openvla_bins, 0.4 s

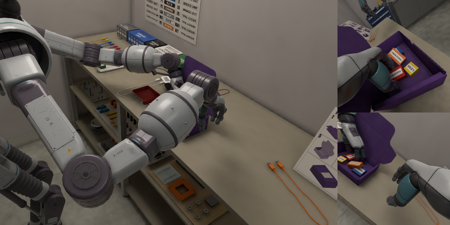R 157 40 1124, -5 82 58, 68 -40 62, 60, tips 22 18 153, 29 98 155, 6 98 155. L 47 -10 1453, -6 82 57, -58 -49 65, 39, tips 21 -29 153, 30 -87 155, 6 -88 154. Base. Camera 1697, 6 -82 -57

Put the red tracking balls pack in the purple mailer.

128 128 128 128 128 128 128 128 128 128 128 128 128 128 128 128 128 129 129 128 128 128 54 127 140 130 128 122 130 128 125 129 128 128 128
